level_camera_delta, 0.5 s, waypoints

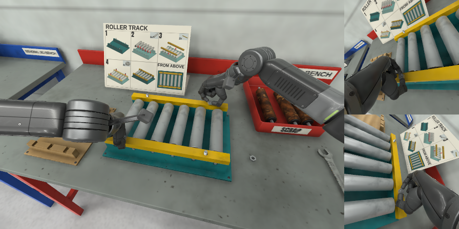R 131 399 464, 0 100 0, -73 0 68, 5, tips 18 32 107, 18 60 108, 7 43 69, -10 40 61, -21 39 55. L -163 400 301, 0 100 0, 19 0 -98, 5, tips 17 -32 106, 18 -60 108, 7 -44 70, -10 -40 62, -21 -39 56. Base. Camera 469, -2 70 71, 100 3 0

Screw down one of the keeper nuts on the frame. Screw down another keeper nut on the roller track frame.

R500500498500572501495t500505497i501493496m500500496r500501496l500501497 L500500502500572499495t500496498i501507497m500500494r500499494l500499496 B500500500
